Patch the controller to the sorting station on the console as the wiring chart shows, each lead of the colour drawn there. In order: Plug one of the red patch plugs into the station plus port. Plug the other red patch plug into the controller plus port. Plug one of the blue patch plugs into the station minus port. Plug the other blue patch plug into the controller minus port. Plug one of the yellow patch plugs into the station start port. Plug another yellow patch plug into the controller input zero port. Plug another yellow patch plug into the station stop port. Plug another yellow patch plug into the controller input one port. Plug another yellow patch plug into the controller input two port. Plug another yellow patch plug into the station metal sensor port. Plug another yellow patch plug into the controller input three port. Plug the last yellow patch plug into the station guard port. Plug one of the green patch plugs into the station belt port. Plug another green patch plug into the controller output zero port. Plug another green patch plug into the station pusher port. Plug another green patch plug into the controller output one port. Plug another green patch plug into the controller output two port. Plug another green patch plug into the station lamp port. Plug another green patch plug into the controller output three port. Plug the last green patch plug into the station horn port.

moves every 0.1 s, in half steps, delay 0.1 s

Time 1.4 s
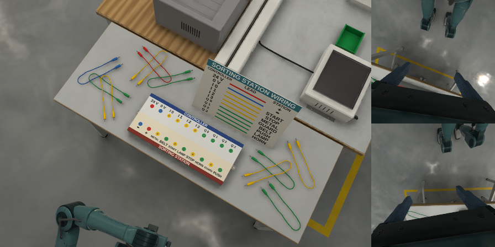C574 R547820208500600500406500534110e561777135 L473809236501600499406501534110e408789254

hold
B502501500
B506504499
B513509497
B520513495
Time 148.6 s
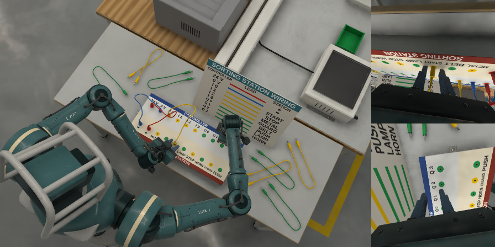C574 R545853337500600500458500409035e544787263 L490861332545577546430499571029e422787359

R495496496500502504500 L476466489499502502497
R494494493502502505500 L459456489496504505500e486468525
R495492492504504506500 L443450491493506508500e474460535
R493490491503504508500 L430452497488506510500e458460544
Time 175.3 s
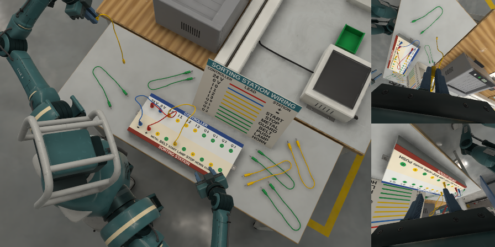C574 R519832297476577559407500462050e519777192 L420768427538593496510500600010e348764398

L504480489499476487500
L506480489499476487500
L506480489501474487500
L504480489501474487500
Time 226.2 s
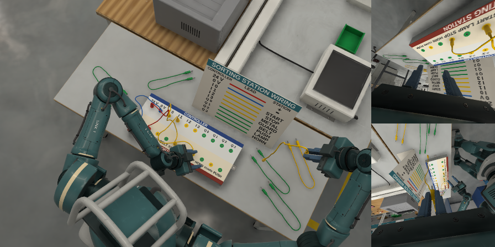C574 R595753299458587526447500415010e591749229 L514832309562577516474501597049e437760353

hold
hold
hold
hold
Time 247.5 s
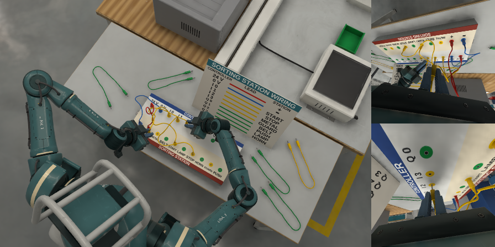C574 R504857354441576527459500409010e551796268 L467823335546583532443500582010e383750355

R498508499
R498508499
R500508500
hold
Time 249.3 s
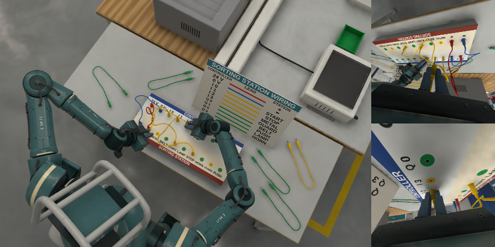C574 R504861354440575527459500409010e549799268 L467823335546583532443500582010e383750355

R501502498
R501496498
hold
hold
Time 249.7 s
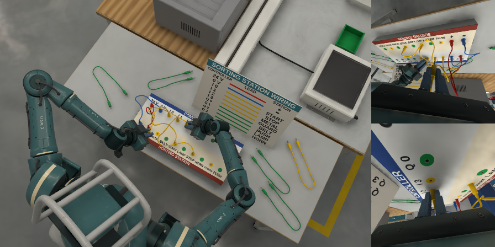C574 R504861354441576527458500409010e550798268 L467823335546583531443500582010e383750355

hold
R501498498500500500519
hold
hold
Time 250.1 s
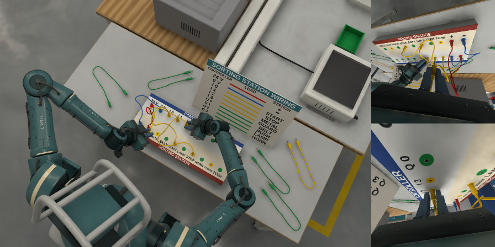C574 R504861353441576528458501409025e550798268 L467823335546583532443500582010e383749355

hold
hold
R505498498498500499500 L499502502
R513496494497500497500 L500506504501498498500
R523494490495500492500e514478497 L502510505
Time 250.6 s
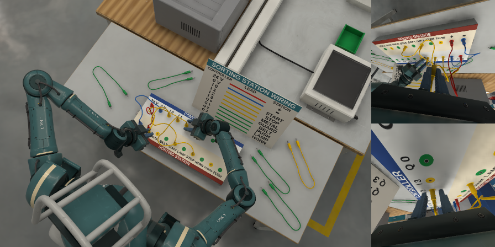C574 R505861353441576527458500409029e550798268 L467823335546583532443500582010e383750355

R532492484492500486500e519470496 L502516507501498498500
R539492481492500482500e519468496 L502520507501498496500
R543494478489500479500 L503524510
R545494478487500474500 L505528510504498495500
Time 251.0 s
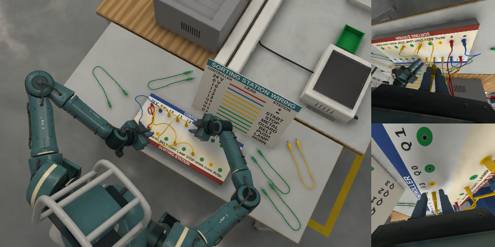C574 R511859350449583523458500409029e553793267 L467826336547582533442501581010e383753355

R545494478487500472500 L504532512504498495500
R545494478487500472500 L504534512504496495500
R546496479487500474500 L506534513502496494500
R546494479485500473500 L508534514502498494500e508526501
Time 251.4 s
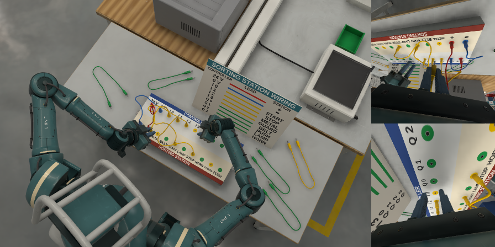C574 R521858346467593515458500409029e556785267 L468833339549580536440500580010e384759356

R546492479485500473500 L508534514503498497500
R547492477488500474500 L507534511
R550492474491500479500e508474497 L505534508501500498500
R555492474493500485500e512476490 L507534509
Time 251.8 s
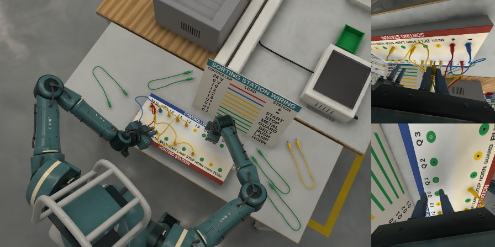C574 R531856341487599506458500409029e557780269 L470841342550578538439500579010e386765357

R557492474493498489500 L507532509501500498500
R559492473494500493500 L506530507
R559490473498500495500 L504528506
R560492471 L505528504
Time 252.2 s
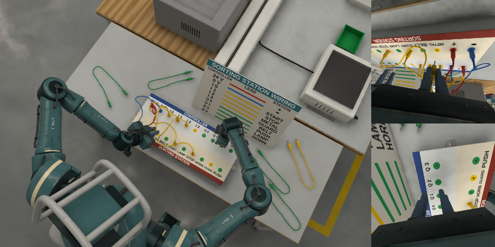C574 R545854335496600501458499409029e561776263 L471849344551577538439501579010e387771357

R562490472499500497500 L503528503e511514500
R563490470497500497500 L501524503
R563492470e514486475 L501520503
R556492472499500497500e512486475 L502516501
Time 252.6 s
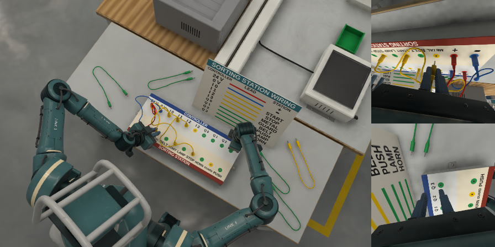C574 R557852330498600500458499409029e564775258 L472854344551577539439501579010e389774357

R548490475500500496500 L500510500
R532494482 L498506499
R521496489 L499504502
R510498495
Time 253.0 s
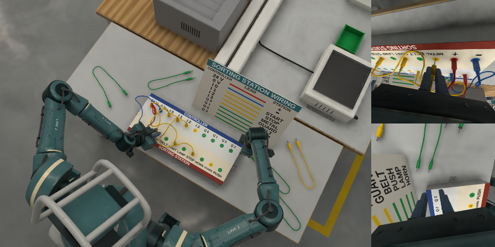C574 R567851325500600500458500409029e566773253 L472856344551577538439501579010e389775357

L500500500
hold
hold
L500502500
L500504500
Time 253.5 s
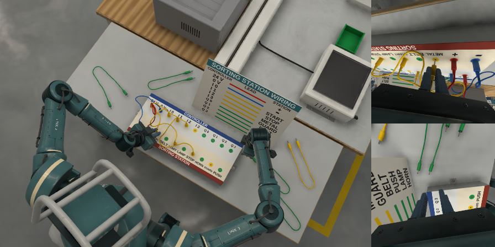C574 R568850324500600500458500409029e567773253 L472856345551577538439501579010e389775357

L500506500
L500506500
L500508500
L498508499
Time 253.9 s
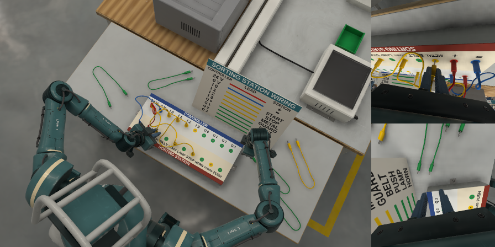C574 R568850324500600500458500409029e566773253 L472857345551577538439501579010e389776356

L498508499
L497510501
hold
hold
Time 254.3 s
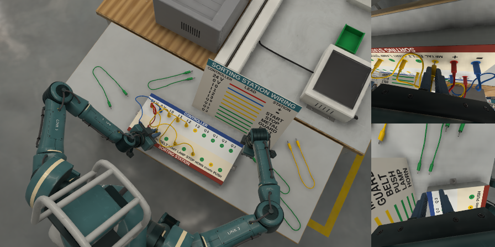C574 R568850324500600500458500409029e566773253 L472858345552576539439501579010e389777356

L498504499
L500500500
L499496502
L501496503
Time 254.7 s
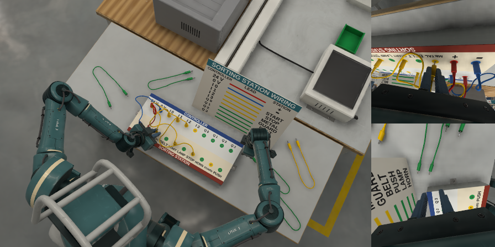C574 R568851324500600500458500409029e566773253 L472858345551577538439501579010e389777356

hold
hold
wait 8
L501502503
L501504503
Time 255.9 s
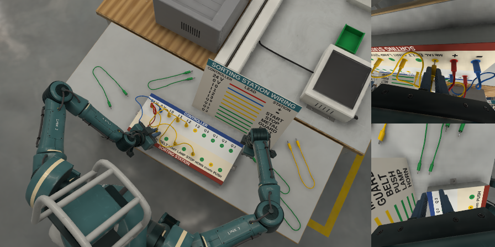C574 R568850324500600500458500409029e566773253 L472857345551577538439501579010e389776356

L500506500
L498508499
L500508500
L500508500499498502500
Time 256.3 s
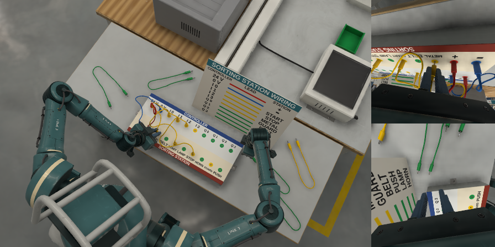C574 R568850324500600500458500409029e566773253 L472858345552577539439501579010e389777356

hold
hold
L497508501
L497512501
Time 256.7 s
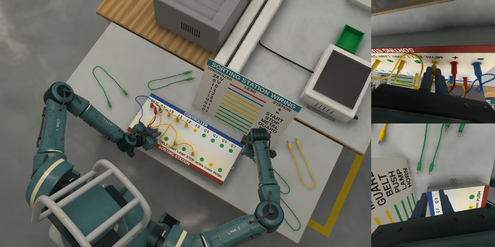C574 R568850324500600500458500409029e566773253 L472859345551577539439501579010e390778356

L497512501
L499512502
L500514500
L498516499
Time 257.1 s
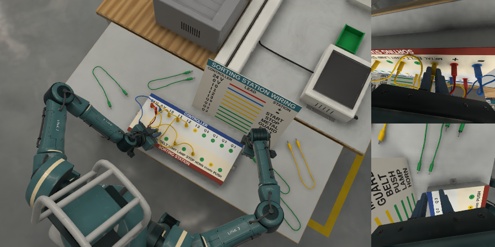C574 R568850324500600500458500409029e566773253 L472860345551577539439501579010e390779356

L498518499e493520497
L497518501e489524496
L497514501e493514497
Le499506497
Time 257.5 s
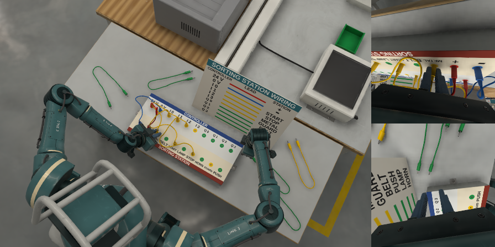C574 R568850324500600500458500409029e567773253 L472861345551576539439501579010e388782355

hold
hold
L497510501
L497506501
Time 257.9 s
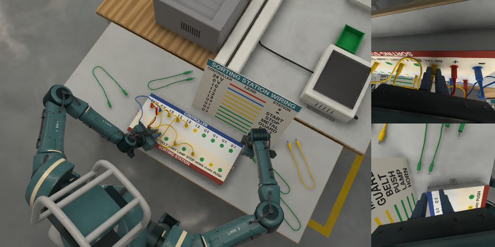C574 R568850324500600500458500409029e566773253 L472861345552576539439501579010e388782355

L497502501
L497498501
L498496499
hold
